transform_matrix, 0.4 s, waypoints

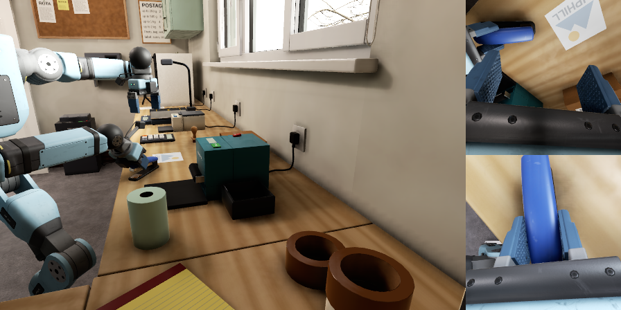R 435 338 828, -14 69 -72, 98 19 0, 35. L 379 449 1000, 0 0 -100, 0 100 0, 94. Camera 1165 -309 1153, -46 83 -31, 88 48 -1
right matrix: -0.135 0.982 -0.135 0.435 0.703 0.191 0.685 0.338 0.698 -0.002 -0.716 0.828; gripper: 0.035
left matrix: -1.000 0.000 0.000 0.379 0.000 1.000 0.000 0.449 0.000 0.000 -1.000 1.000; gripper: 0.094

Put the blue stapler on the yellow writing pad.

right matrix: -0.123 0.985 -0.122 0.443 0.709 0.173 0.684 0.329 0.695 -0.002 -0.719 0.878; gripper: 0.000
